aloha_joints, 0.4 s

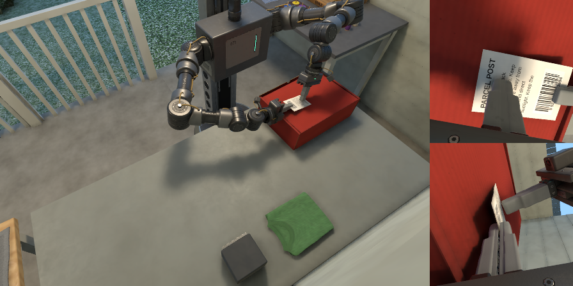R joints 89 41 -99 106 -4 24 -9, 526 -18 924, -1 98 -19, 0 19 98, 0. L joints 115 23 -95 107 -69 14 2, 522 66 924, 17 -31 -94, 0 -95 31, 0. Torso joints 548. Base. Camera 1047 -690 1777, -51 27 -82, 52 85 -5
[2.000, 0.402, -1.652, 1.874, -1.199, 0.242, 0.031, 0.00, 1.546, 0.720, -1.728, 1.857, -0.078, 0.424, -0.160, 0.00, 0.548, 0.000, 0.000, 0.000]

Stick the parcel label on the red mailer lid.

[1.981, 0.403, -1.658, 1.881, -1.191, 0.220, 0.031, 0.00, 1.546, 0.720, -1.728, 1.856, -0.078, 0.424, -0.160, 0.01, 0.548, 0.000, 0.000, 0.000]
